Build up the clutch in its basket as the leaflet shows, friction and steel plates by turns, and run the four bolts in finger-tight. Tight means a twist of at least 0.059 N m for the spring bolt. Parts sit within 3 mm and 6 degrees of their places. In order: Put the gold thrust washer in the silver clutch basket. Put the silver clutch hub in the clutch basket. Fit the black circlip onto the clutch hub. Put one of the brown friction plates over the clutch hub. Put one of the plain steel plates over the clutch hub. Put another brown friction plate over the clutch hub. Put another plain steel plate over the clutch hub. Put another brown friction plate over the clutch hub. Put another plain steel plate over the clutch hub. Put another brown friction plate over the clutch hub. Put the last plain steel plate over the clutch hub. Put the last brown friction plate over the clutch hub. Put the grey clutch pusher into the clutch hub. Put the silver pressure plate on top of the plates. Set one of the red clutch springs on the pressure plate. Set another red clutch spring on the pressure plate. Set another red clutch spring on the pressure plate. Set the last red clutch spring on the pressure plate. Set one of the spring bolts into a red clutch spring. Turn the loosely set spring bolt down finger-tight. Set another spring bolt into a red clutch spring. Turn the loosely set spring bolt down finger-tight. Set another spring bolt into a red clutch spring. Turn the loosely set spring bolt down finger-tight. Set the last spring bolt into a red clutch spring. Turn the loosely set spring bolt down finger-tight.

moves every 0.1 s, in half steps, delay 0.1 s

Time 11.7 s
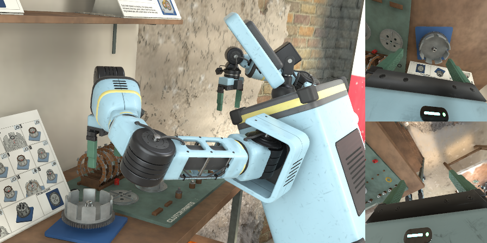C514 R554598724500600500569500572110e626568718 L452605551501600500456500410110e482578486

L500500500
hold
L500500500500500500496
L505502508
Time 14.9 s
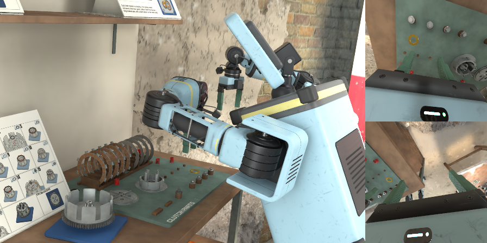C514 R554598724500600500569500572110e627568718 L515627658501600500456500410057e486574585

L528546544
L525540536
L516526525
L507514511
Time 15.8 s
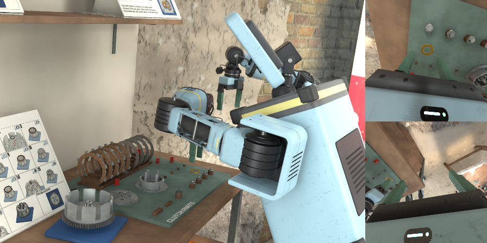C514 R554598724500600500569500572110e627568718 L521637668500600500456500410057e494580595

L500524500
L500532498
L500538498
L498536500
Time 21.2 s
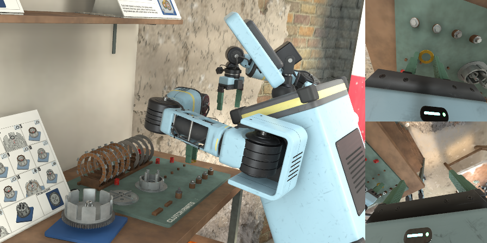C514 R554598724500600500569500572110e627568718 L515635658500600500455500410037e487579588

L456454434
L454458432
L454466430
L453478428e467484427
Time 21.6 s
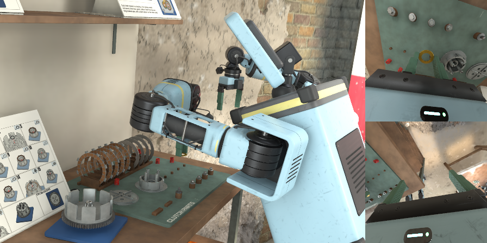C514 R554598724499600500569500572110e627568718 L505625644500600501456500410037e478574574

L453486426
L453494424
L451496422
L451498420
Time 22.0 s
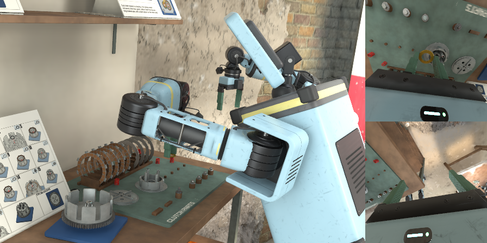C514 R554598724499600500569500572110e627568718 L495622627500600500455500410037e471572556

L451498420
L451496420
L451496422e496500414
L451496422
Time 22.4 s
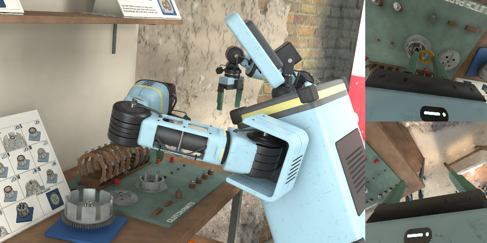C514 R554598724499600500569500572110e627568718 L486622612500600500456500410037e467574537

L451496422
L451496422
L453496422
L451496422
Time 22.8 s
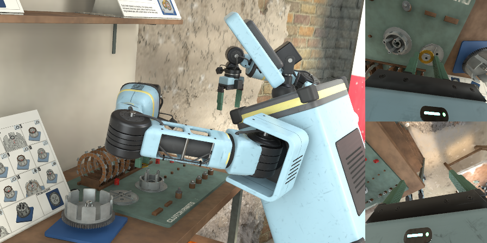C514 R554598724500600500569500572110e627568718 L475621595500600500455500410037e468576518

L451496422e521504426
L451496420
L453496422
L453498424
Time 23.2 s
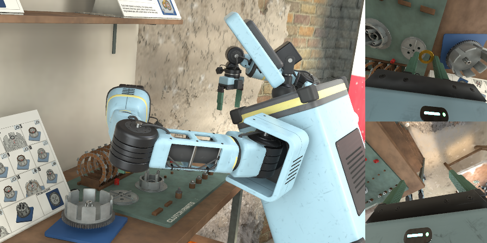C514 R554598724499600500569500572110e627568718 L463620576500600500455500410037e473577502

L453498424
L457502428
L460506433
L462508439
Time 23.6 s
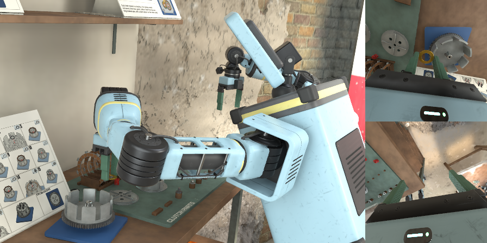C514 R554598724500600500569500572110e627568718 L454620560500600500455500410037e479580489

L467510443
L469510447
L471508450
L481506464
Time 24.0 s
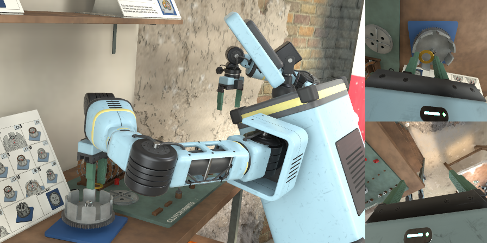C514 R554598724500600500569500572110e627568718 L446622547500600500455500410037e484582482

L488506477
L495504488
hold
hold
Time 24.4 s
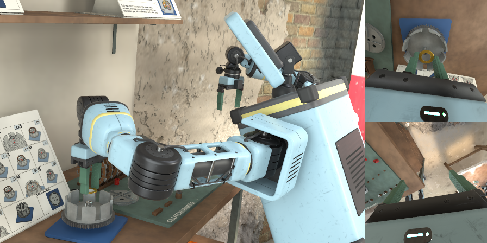C514 R554598724500600500569500572110e627568718 L444623543500600500456500410037e486583480

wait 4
L500502502
L498506502
L498512502
L498516502
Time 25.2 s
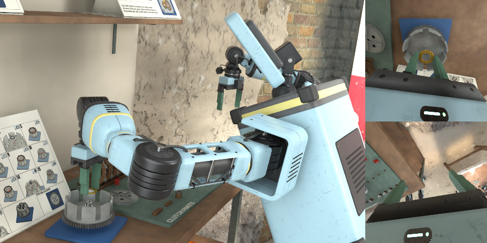C514 R554598724500600500569500572110e627568718 L444624543500600500456500410037e486583480

L498520502
L498522502
L498520502
L498518504
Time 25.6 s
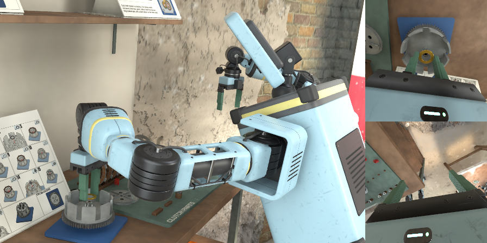C514 R554598724500600500569500572110e627568718 L443628544500600500456500410037e486584480

L500514502
L500508500
L498504500
hold
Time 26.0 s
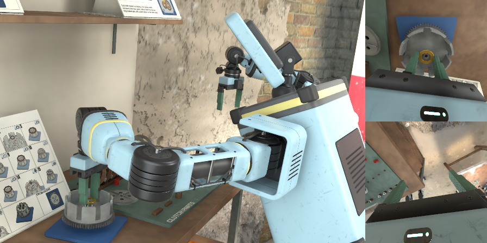C514 R554598724500600500569500572110e627568718 L443631544500600500456500410037e486585480

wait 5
L502500500
L502502500
L500504498
L500506498
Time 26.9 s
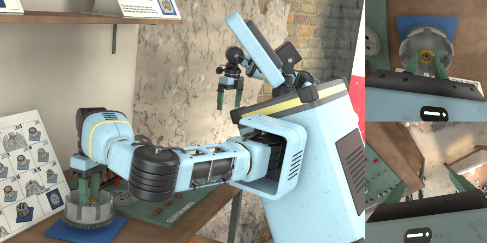C514 R554598724500600500569500572110e627568718 L443631544500600500456500410037e486585480

L502508500
L502508500
hold
L500502500
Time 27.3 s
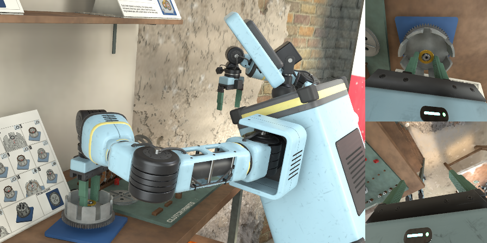C514 R554598724500600500569500572110e627568718 L444633544500600500456500410037e486585480

hold
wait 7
L500502500
L498504500
L498504500
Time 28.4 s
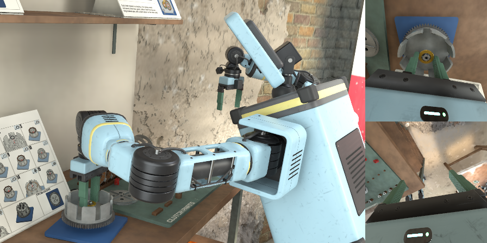C514 R554598724500600500569500572110e627568718 L444633544500600500456500410037e486585480

L500506500
L500508500
L498508500
L498508500
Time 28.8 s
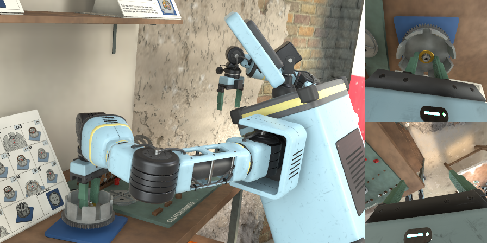C514 R554598724500600500569500572110e627568718 L444634544500600500455500410037e486585480

L498508500
L498508500
L498508500
L498508500
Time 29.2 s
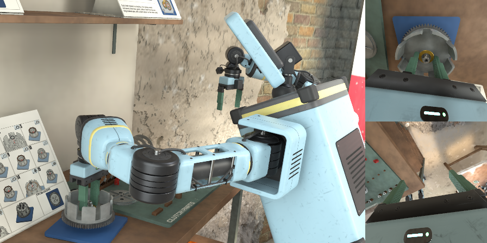C514 R554598724500600500569500572110e627568718 L444636544500600500456500410037e486586480

L498506500
hold
L498502500
hold
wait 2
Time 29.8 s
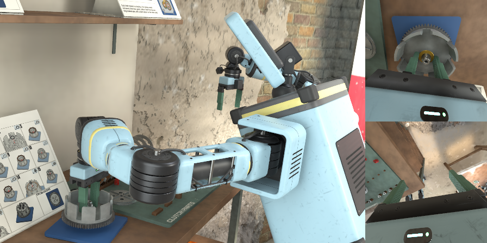C514 R554598724500600500569500572110e627568718 L444637544500600500456500410037e486586480

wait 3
L498502500
hold
L498504500
L498506500
L498508500
L498508500
L498508500
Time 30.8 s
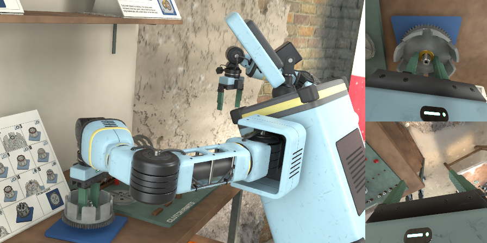C514 R554598724499600500569500572110e627568718 L444638544500600500456500410037e486586479

L498510500
Le498494500
L498512500
hold
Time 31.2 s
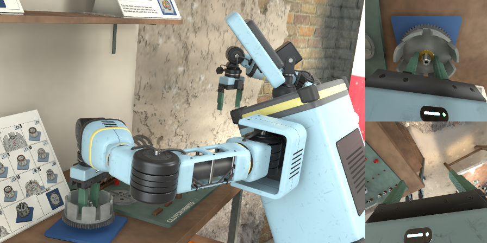C514 R554598724499600500569500572110e627568718 L444638544500600500456500410037e486585479

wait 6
L498510500
L498508502
L498506502
L498502502500500500514
L498502502500500500506
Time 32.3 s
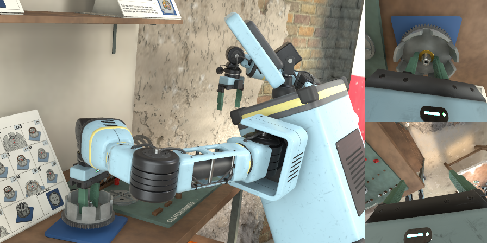C514 R554598724500600500569500572110e627568718 L444638544500600500456500410037e486585480

L498500502500500500509
hold
L500500498500500500505
L502494498
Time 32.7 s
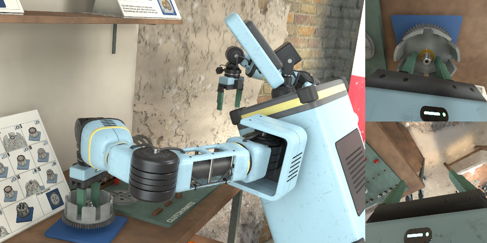C514 R554598724500600500569500572110e627568718 L443638544500600500456500410051e486585480

L502484500500500500505
L500466500
L498454500500500500504
L500448500
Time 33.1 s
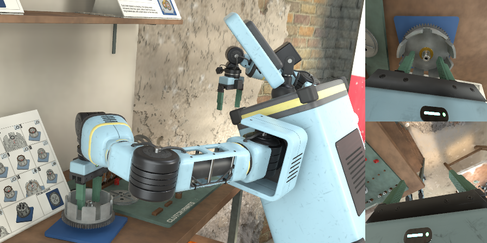C514 R554598724500600500569500572110e627568718 L443633544500600500456500410060e486585480

L500448500
L502460500
L500472500
L500486500
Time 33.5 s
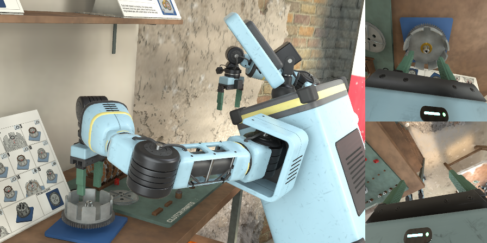C514 R554598724500600500569500572110e627568718 L444623544500600500456500410060e485583480

hold
hold
L503500506500496500504
L507500515500490500509
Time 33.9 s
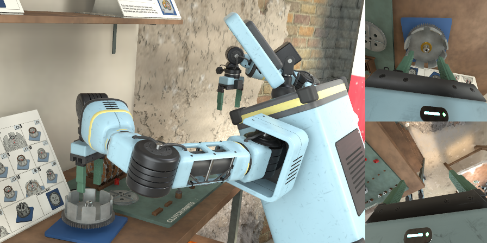C514 R554598724500600500569500572110e627568718 L443622544500600500456500410060e485582481

L514498527500480500500
L519494536500474500504
L522494544500470500500
L524494548500466500504
